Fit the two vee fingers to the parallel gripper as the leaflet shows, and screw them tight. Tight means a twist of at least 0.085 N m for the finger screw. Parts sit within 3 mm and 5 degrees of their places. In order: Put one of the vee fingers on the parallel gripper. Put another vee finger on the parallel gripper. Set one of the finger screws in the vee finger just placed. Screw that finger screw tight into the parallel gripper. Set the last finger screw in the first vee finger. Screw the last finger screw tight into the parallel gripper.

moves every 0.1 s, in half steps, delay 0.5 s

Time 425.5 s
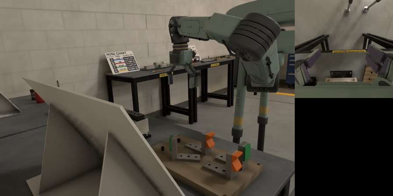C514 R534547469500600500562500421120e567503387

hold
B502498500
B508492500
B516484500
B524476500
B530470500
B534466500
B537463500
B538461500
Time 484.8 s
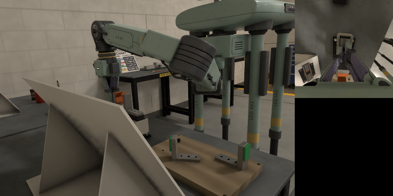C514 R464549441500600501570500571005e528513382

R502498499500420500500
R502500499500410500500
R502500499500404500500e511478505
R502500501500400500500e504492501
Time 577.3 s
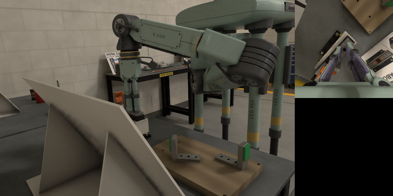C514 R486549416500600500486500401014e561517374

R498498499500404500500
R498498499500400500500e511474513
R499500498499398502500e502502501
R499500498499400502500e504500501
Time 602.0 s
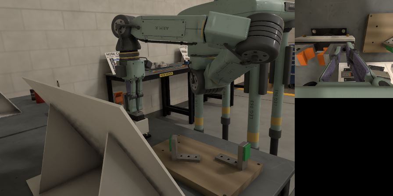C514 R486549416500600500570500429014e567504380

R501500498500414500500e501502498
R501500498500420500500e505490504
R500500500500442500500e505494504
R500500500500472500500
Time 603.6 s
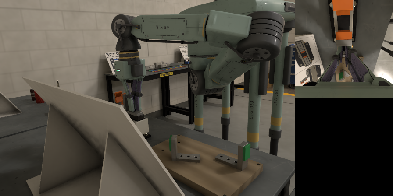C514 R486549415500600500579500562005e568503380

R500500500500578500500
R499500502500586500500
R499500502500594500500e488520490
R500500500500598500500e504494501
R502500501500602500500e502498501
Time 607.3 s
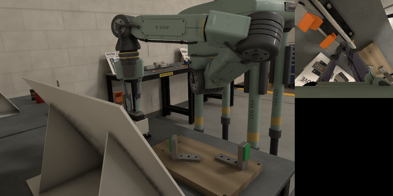C514 R486549415500600500600500507014e567503380

hold
R500500500500500500486
hold
hold
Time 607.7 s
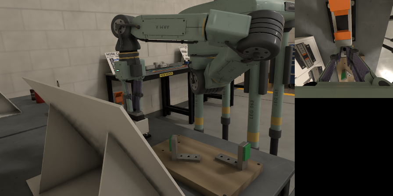C514 R486549415500600500579500562014e568501381

hold
hold
hold
hold
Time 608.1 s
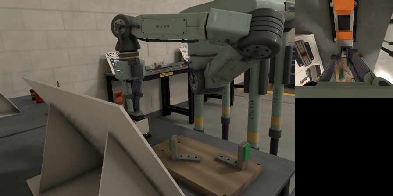C514 R486549415500600500578500562007e568501381

hold
R500500500499532502500
R500500500499564502500
R500500500500580500500
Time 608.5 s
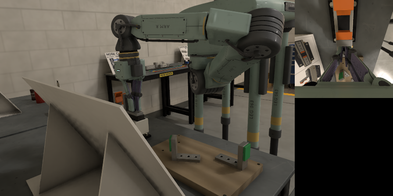C514 R486549415500600500578500562005e568501381

R500500500500584500500
R500500500500590500500e485528487
R500500500500598500500e491516493
R500500500500600500500e498502499
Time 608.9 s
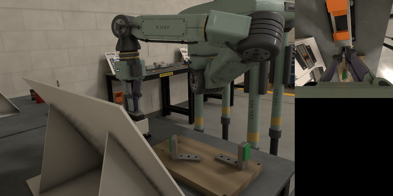C514 R486549415500600500588500548005e568503380

R502500501500602500500e503490505
R501500502500604500500e499496502
R502500501498598499500e501496502
R502500501500596500500e496506499
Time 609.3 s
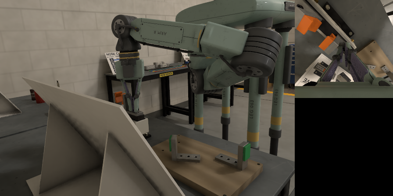C514 R486549415500600500597500475004e563512376

R502500501500588500500e500500500
R502500501500582500500e499506498
R502500501500572500500
R502500501500544500500
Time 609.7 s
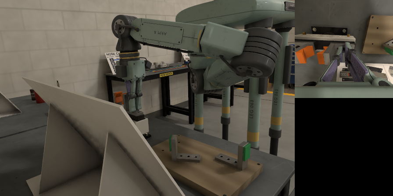C514 R486549416500600500560500420004e564512376

hold
hold
R502500501500500500514
R502500501500500500508
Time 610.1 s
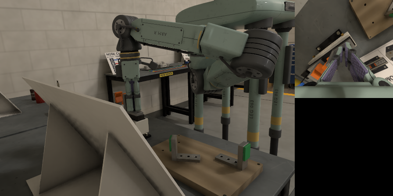C514 R486550416500600500499500400004e564512376

hold
hold
R498500499500494500500
R498500499500468500500
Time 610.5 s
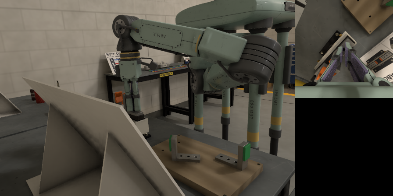C514 R486550416500600500486500401004e562515375

R498500499500440500500e515464513
R500500500500422500500
R500500500500414500500
R498500499500406500500
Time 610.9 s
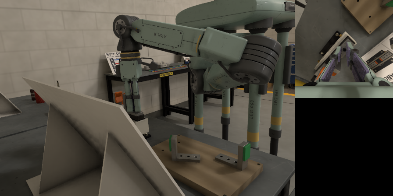C514 R487550416500600500487500401014e562516375

R498500499500402500500e511474513
R499498498502398501500e503496503
R499500498502398501500e505494504
R499500498500398500500e502498501
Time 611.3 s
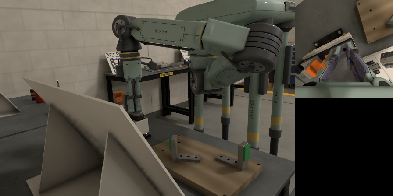C514 R486550416500600499541499409014e566507378

R500500500498400499500e497508497
R501500498499404502500e501502498
R501500498499410502500e504496501
R501500498500416500500e503494503
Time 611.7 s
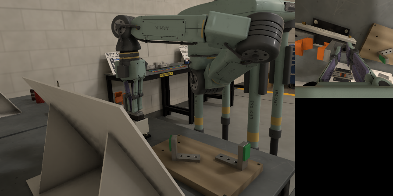C514 R486549415500600500588500453014e567503380

R501500498500428500500e501500502
R501500498500458500500
R500500500500486500500
hold
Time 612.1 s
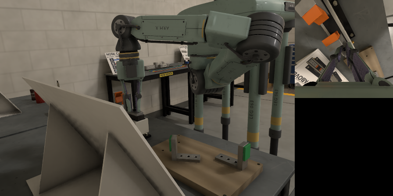C514 R486549415500600500597500524014e568503380

R500500500500500500486
R500500500
hold
hold
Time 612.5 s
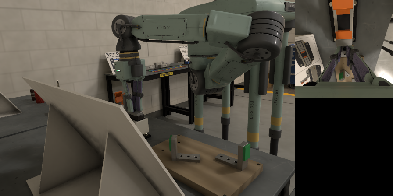C514 R486550415500600500579500562014e568503380

hold
hold
hold
hold
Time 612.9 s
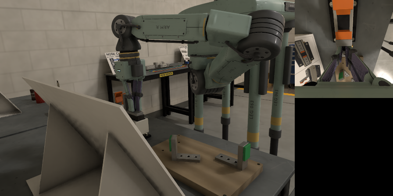C514 R486550415500600500578500562007e568502380

R500500500500524500500
R500500500500548500500
R500500500500558500500
R500500500500558500500
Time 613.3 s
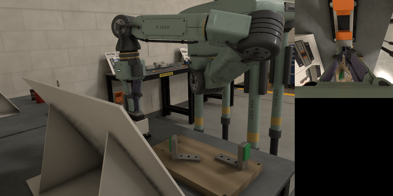C514 R486550415500600500578500562005e568502380

R500500500500556500500
R500500500500556500500
R500500500500556500500e500502500
R500500500500558500500e502496501
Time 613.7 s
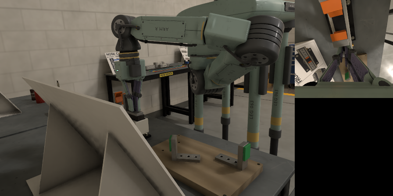C514 R486550415500600500590500543005e567505379

R500500500500556500500e497508497
R500500500500558500500e502496501
R500500500500556500500
R502500501500556500500e497508497
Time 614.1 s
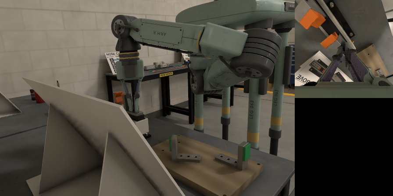C514 R486550415500600500600500500005e563512376

R502500501500556500500e505492504
R502500501500556500500
R502500501500556500500e501494502
R502500501500556500500e505488505
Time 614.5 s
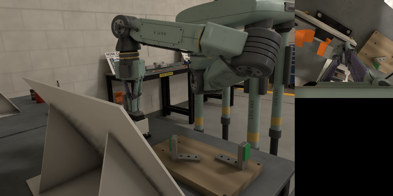C514 R486550416500600500591500458004e564512376

R502500501500556500500
R502500501500556500500e498502499
R502500501500558500500e501492502
R502500501500556500500
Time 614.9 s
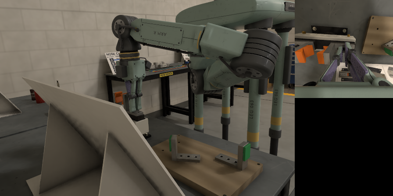C514 R486550416500600500561500421004e564512376

R502500501500558500500
R502500501501554498500
R500500500500532500500
R500500500500512500500
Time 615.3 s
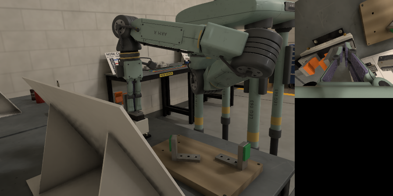C514 R486550416500600500528500404004e564512376

hold
hold
R500500500500498500514
R500500500500498500508
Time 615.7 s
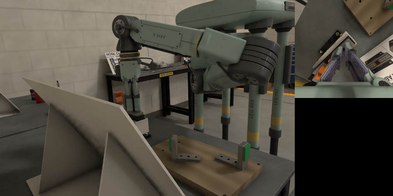C514 R486550416500600500489500401004e562516374

R500502500500500500500
hold
R500500500500496500500
R500500500500470500500e512476508
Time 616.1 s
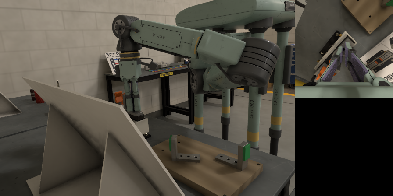C514 R486550416500600500486500401005e561517374

R500500500500440500500
R500498500500422500500
R498498499500414500500
R498500499500406500500e524448526
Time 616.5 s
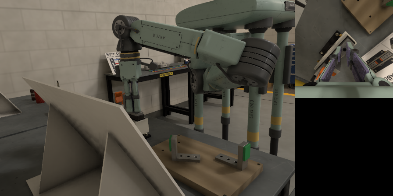C514 R486550416500600500487500401014e561517374

R498500499500400500500e517462520
R499498498499400502500e507488506
R499500498499398502500e502500499
R501502498502398501500e501504498
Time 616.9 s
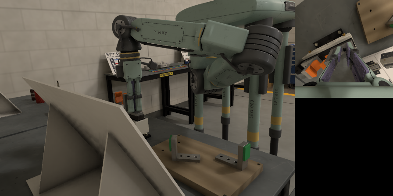C514 R486550416500600500532500405014e564510376

R501500498502398501500e500502500
R499500498500404500500e499504498
R499500498500410500500e501494502
R501500498500418500500e502498501
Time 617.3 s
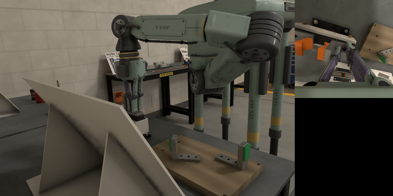C514 R486550415500600499592500461014e567503380

R502500501500428500500
R500500500500456500500
Re501498502
hold
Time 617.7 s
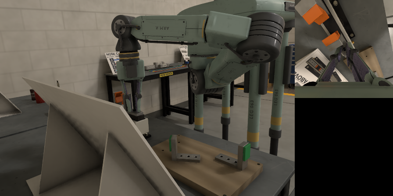C514 R486550415500600500597500524014e568503380

R500500500500500500486
hold
hold
hold
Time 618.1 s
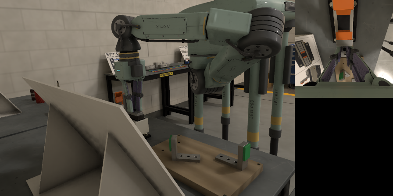C514 R486550415500600500578500562014e568501381

hold
hold
hold
hold
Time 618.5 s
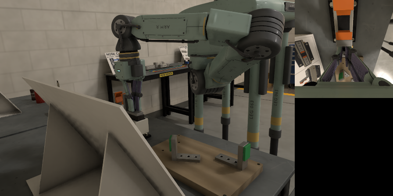C514 R486550415500600500578500562006e568502381

R500500500500524500500
R500500500500548500500
R500500500500556500500
R500500500500558500500
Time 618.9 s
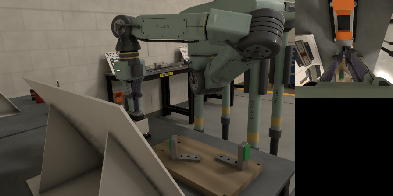C514 R486550415500600500578500562005e568502381

R500500500500558500500
R500500500500556500500
R500500500500556500500e490524491
R500500500500556500500e502498501
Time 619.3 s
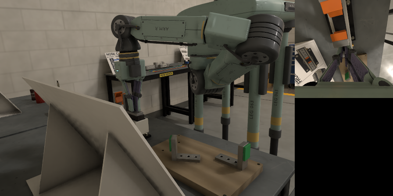C514 R486550415500600500590500543005e567504379

R500500500500556500500e502496501
R502500501500556500500e504494501
R502500501500558500500e505492504
R502500501500556500500
